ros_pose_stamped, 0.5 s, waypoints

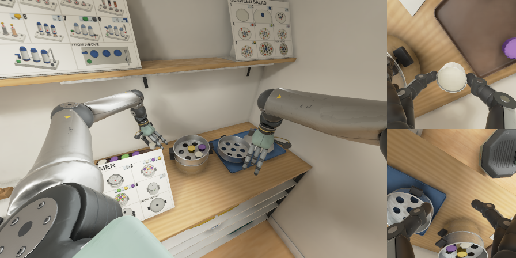R 625 61 239, 0 0 -100, -100 -2 0, 65, tips 0 -42 145, 23 102 129, 0 40 147, -23 102 129. L 469 619 132, 4 -17 -98, -24 95 -18, 42, tips 0 31 145, 23 -91 138, 0 -29 146, -23 -93 137. Base. Head 36 35. Camera 127 56 686, 66 47 -58, 58 -81 0
right_pose: {position: {x: 0.6250, y: 0.0613, z: 0.2390}, orientation: {x: -0.714, y: 0.700, z: -0.002, w: 0.001}}
right_gripper: {position: 0.0647}
right_thumb: {thumb_x: 0.0000, thumb_y: -0.0420, thumb_z: 0.1447}
right_index: {index_x: 0.0230, index_y: 0.1022, index_z: 0.1293}
right_middle: {middle_x: 0.0000, middle_y: 0.0403, middle_z: 0.1466}
right_ring: {ring_x: -0.0230, ring_y: 0.1022, ring_z: 0.1293}
left_pose: {position: {x: 0.4693, y: 0.6192, z: 0.1315}, orientation: {x: -0.123, y: 0.989, z: -0.087, w: 0.010}}
left_gripper: {position: 0.0424}
left_thumb: {thumb_x: 0.0000, thumb_y: 0.0313, thumb_z: 0.1446}
left_index: {index_x: 0.0230, index_y: -0.0913, index_z: 0.1376}
left_middle: {middle_x: 0.0000, middle_y: -0.0288, middle_z: 0.1463}
left_ring: {ring_x: -0.0230, ring_y: -0.0932, ring_z: 0.1369}
base: {forward: 0.0000, left: 0.0000, turn_left: 0.000}
head: {pan: 0.621, tilt: 0.618}

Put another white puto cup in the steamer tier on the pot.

right_pose: {position: {x: 0.6252, y: 0.0615, z: 0.2388}, orientation: {x: -0.714, y: 0.700, z: -0.002, w: 0.002}}
right_gripper: {position: 0.0654}
right_thumb: {thumb_x: 0.0000, thumb_y: -0.0425, thumb_z: 0.1447}
right_index: {index_x: 0.0230, index_y: 0.1018, index_z: 0.1299}
right_middle: {middle_x: 0.0000, middle_y: 0.0407, middle_z: 0.1467}
right_ring: {ring_x: -0.0230, ring_y: 0.1018, ring_z: 0.1299}
left_pose: {position: {x: 0.5222, y: 0.5366, z: 0.1765}, orientation: {x: -0.130, y: 0.987, z: -0.094, w: 0.013}}
left_gripper: {position: 0.0276}
left_thumb: {thumb_x: 0.0000, thumb_y: 0.0276, thumb_z: 0.1438}
left_index: {index_x: 0.0230, index_y: -0.0872, index_z: 0.1406}
left_middle: {middle_x: 0.0000, middle_y: -0.0224, middle_z: 0.1453}
left_ring: {ring_x: -0.0230, ring_y: -0.0904, ring_z: 0.1385}
base: {forward: -0.0001, left: 0.0002, turn_left: 0.000}
head: {pan: 0.619, tilt: 0.619}
